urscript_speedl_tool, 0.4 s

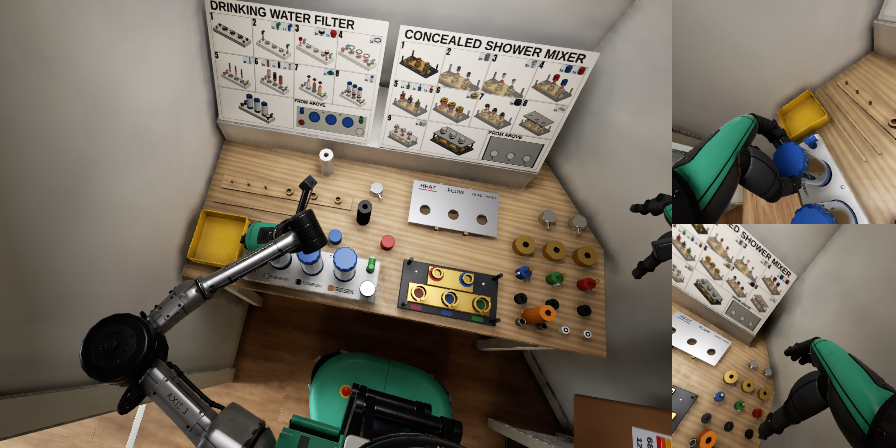R 510 638 184, 0 100 0, 25 0 97, 96, tips 15 -12 123, 21 106 124, 4 106 125, -13 107 122, -28 104 102. L -156 843 237, 1 100 2, 99 -1 -15, 48, tips 15 -14 124, 24 -77 126, 7 -77 126, -10 -43 56, -22 -42 51. Base. Camera 1023, -1 95 32, 100 1 0

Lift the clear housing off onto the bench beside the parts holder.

speedl(in_tool([0.000, 0.000, 0.000, 0.00, 0.00, 0.00]), a=5) # right
rq_move(0) # right
set_thumb([0.000, 0.000, 0.000]) # right
set_index([0.000, 0.000, 0.000]) # right
set_middle([0.000, 0.000, 0.000]) # right
set_ring([0.000, 0.000, 0.000]) # right
set_little([0.000, 0.000, 0.000]) # right
speedl(in_tool([-0.002, 0.002, -0.007, 0.01, 0.01, -0.72]), a=5) # left
rq_move(167) # left
set_thumb([0.000, 0.000, 0.000]) # left
set_index([0.000, 0.000, 0.000]) # left
set_middle([0.000, 0.000, 0.000]) # left
set_ring([0.000, 0.000, 0.000]) # left
set_little([0.000, 0.000, 0.000]) # left
set_base([0.000, 0.000, 0.000])
